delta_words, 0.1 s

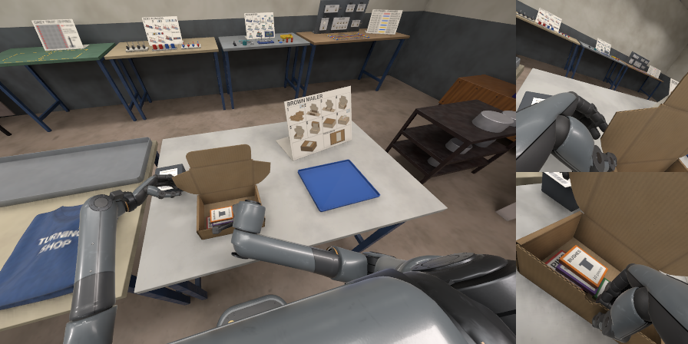R -66 608 270, -3 99 -16, -23 15 96, 0, tips 16 38 123, 24 52 123, 6 52 125, -13 52 121. L -297 515 374, 86 47 20, 22 0 -97, 31, tips 17 -23 124, 26 -71 125, 6 -70 125, -15 -70 121. Base. Head -14 49. Camera 1460, 0 75 66, 100 0 0

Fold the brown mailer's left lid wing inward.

R down 3 tipaway 0t506535482i499483491m500488493r500495497 L near 1 open 1t500500500i500501500m500500500r500500500 B500500500 E500500
